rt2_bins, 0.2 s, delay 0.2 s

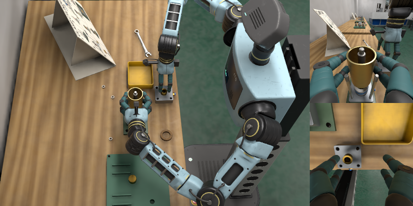R 332 -174 76, 0 0 -100, 0 -100 0, 92, tips 18 -54 131, 19 54 131, -19 54 131, -19 -54 131. L 458 -24 162, 0 -97 -24, -100 0 0, 50, tips 19 33 131, 19 -33 131, -19 -33 131, -19 34 131. Base. Camera 497 816 1447, -7 -54 -84, -100 6 5

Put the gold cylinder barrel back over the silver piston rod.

0 128 128 128 128 128 128 44 128 128 128 128 128 128 128 128 128 128 128 128 127 128 119 128 128 128 174 128 128 128 128 128 128 128 128 128 128 128 128 128 128 128
